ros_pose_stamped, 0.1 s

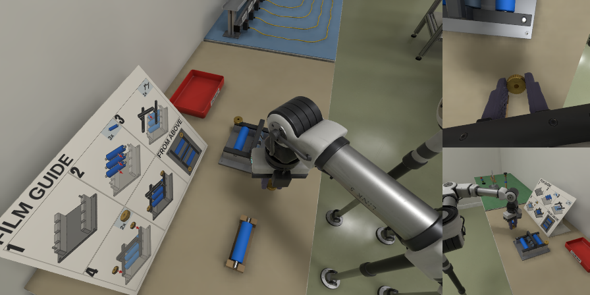R 570 179 84, 0 0 -100, -95 -31 0, 26. Base. Camera 590 429 576, 22 -52 -82, -94 -33 -4
pose: {position: {x: 0.5695, y: 0.1789, z: 0.0839}, orientation: {x: -0.809, y: 0.588, z: -0.001, w: 0.000}}
gripper: {position: 0.0261}
base: {forward: 0.0000, left: 0.0000, turn_left: 0.000}

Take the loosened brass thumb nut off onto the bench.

pose: {position: {x: 0.5702, y: 0.1862, z: 0.0509}, orientation: {x: -0.809, y: 0.588, z: -0.001, w: 0.002}}
gripper: {position: 0.0003}
base: {forward: -0.0001, left: 0.0001, turn_left: 0.000}
